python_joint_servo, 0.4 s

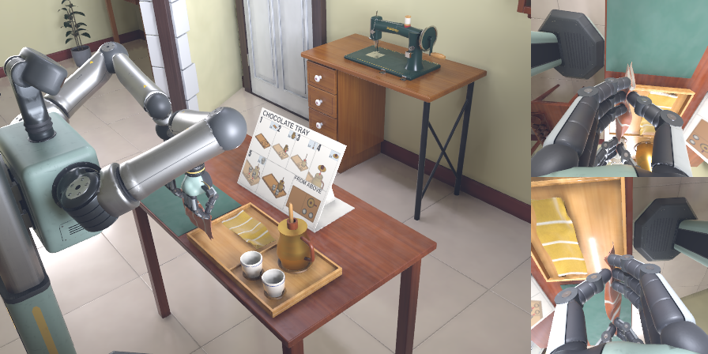R joints 114 25 -111 124 -69 13 6, 410 -85 911, -1 0 -100, -100 -3 1, 0, tips 0 -21 142, 23 -7 143, 0 -4 145, -23 -6 144. L joints 112 21 -108 121 -70 13 11, 413 57 914, -1 0 -100, 100 3 -1, 0, tips 0 20 143, 23 6 144, 0 3 145, -23 6 143. Torso joints 674. Base. Camera -173 -1341 1883, 46 71 -53, 81 -59 -8
right.servo_j([1.988, 0.430, -1.937, 2.159, -1.209, 0.225, 0.097])
right.gripper.move(0.000)
right.move_thumb(0.000, -0.021, 0.142)
right.move_index(0.023, -0.007, 0.143)
right.move_middle(0.000, -0.004, 0.145)
right.move_ring(-0.023, -0.006, 0.144)
left.servo_j([1.961, 0.360, -1.890, 2.107, -1.229, 0.232, 0.189])
left.gripper.move(0.000)
left.move_thumb(0.000, 0.020, 0.143)
left.move_index(0.023, 0.006, 0.144)
left.move_middle(0.000, 0.003, 0.145)
left.move_ring(-0.023, 0.006, 0.143)
torso.move(0.674)
base.move(0.000, 0.000, 0.000)

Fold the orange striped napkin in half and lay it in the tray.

right.servo_j([2.025, 0.660, -2.029, 2.322, -1.220, 0.162, -0.026])
right.move_thumb(0.000, -0.019, 0.142)
right.move_index(0.023, -0.006, 0.143)
right.move_middle(0.000, -0.006, 0.144)
right.move_ring(-0.023, -0.005, 0.144)
left.servo_j([1.917, 0.133, -1.837, 2.010, -1.212, 0.227, 0.357])
left.move_thumb(0.000, 0.015, 0.141)
left.move_middle(0.000, 0.007, 0.144)
left.move_ring(-0.023, 0.007, 0.144)
torso.move(0.673)
